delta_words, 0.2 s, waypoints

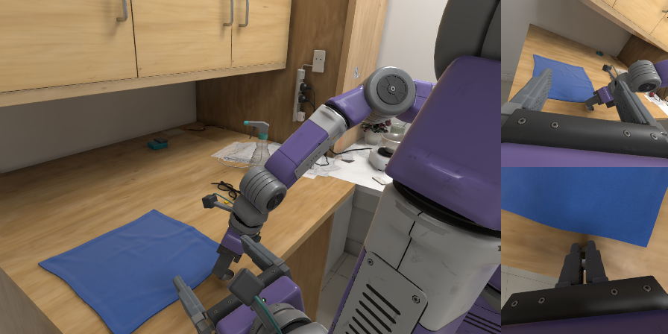R -44 493 576, -36 93 8, 23 1 97, 11. L -32 299 349, -54 7 84, 80 -26 54, 94. Camera 1279, 2 40 92, 100 -4 0

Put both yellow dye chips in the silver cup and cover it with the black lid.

R right 1 open 25 L right 0
